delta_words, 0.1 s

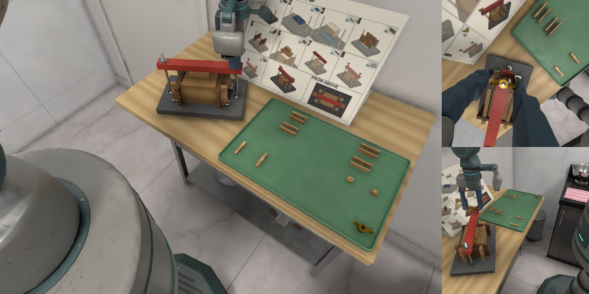R 16 445 618, -1 100 0, -19 0 -98, 50. Camera 1412, -4 80 60, 100 5 0

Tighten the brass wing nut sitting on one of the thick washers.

R right 2 away 1 ccw 2 close 13
